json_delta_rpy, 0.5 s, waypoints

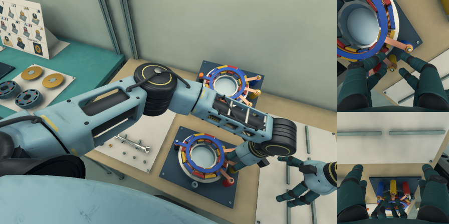R 351 -291 987, 0 26 -97, -100 1 0, 112, tips 19 -66 132, 19 66 131, -19 66 131, -19 -66 131. L 366 -138 979, 5 6 -100, 76 -66 0, 26, tips 19 21 131, 19 -21 131, -19 -21 131, -19 21 131. Base. Camera 119 23 1531, 51 21 -83, 38 -93 0

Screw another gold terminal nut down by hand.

{"right": {"position": {"x": 0.0, "y": 0.1, "z": -0.2}, "thumb": {"thumb_x": 0.1, "thumb_y": 0.1, "thumb_z": 0.0}, "index": {"index_x": 0.0, "index_y": -0.1, "index_z": 0.1}, "middle": {"middle_x": 0.0, "middle_y": -0.1, "middle_z": 0.1}, "ring": {"ring_x": 0.0, "ring_y": -0.6, "ring_z": 0.1}}, "left": {"position": {"x": -20.3, "y": 2.8, "z": -0.2}, "rotation": {"roll": 0.4, "pitch": -0.2, "yaw": 65.4}, "index": {"index_x": 0.0, "index_y": -0.1, "index_z": -0.1}, "middle": {"middle_x": 0.0, "middle_y": 0.4, "middle_z": -0.1}, "ring": {"ring_x": 0.0, "ring_y": -0.1, "ring_z": -0.5}}, "base": {"forward": 0.2, "left": 0.1, "turn_left": 0.0}}
